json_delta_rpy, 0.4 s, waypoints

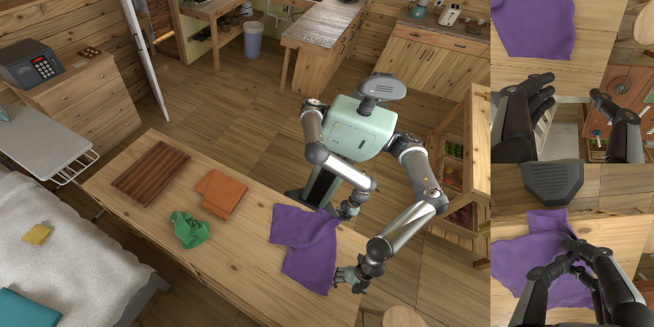R 348 151 142, 0 0 -100, 0 100 0, 0, tips 0 -2 142, 23 -6 142, 0 13 150, -23 -8 141. L 716 238 241, 14 0 -99, 0 100 0, 55, tips 0 37 145, 23 -36 147, 0 -35 146, -23 -36 147. Base. Camera 1091 -59 1312, -53 -29 -80, -51 86 2

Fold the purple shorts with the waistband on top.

{"right": {"position": {"x": -0.5, "y": -0.2, "z": 0.6}, "rotation": {"roll": 0.1, "pitch": 0.0, "yaw": 0.0}, "thumb": {"thumb_x": 0.0, "thumb_y": 15.2, "thumb_z": -9.3}, "index": {"index_x": 0.0, "index_y": -0.2, "index_z": 0.0}, "middle": {"middle_x": 0.0, "middle_y": -24.3, "middle_z": -10.2}, "ring": {"ring_x": 0.0, "ring_y": -0.9, "ring_z": -0.6}}, "left": {"position": {"x": -0.4, "y": 0.4, "z": 26.2}, "thumb": {"thumb_x": 0.0, "thumb_y": 0.1, "thumb_z": -0.1}, "index": {"index_x": 0.0, "index_y": 0.2, "index_z": 0.5}, "middle": {"middle_x": 0.0, "middle_y": 0.1, "middle_z": 0.8}, "ring": {"ring_x": 0.0, "ring_y": -0.8, "ring_z": 0.1}}}
